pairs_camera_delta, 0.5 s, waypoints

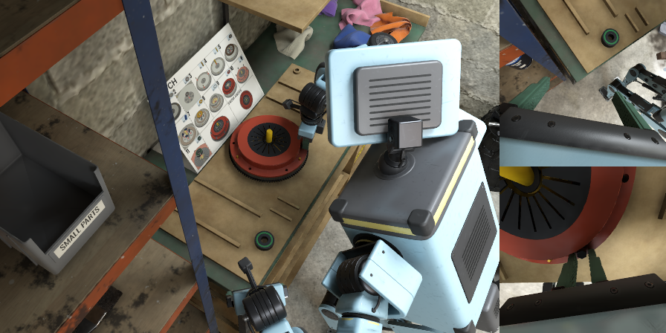R 186 -78 1474, 0 57 82, 35 -77 53, 21. L 11 305 1107, -9 11 99, 98 -16 11, 110. Base. Camera 1237, 0 -57 -82

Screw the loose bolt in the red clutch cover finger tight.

R: position x=-1 y=-4 z=+3 rotation rx=+0.0 ry=-23.4 rz=-33.6 | L: position x=+0 y=+0 z=+0
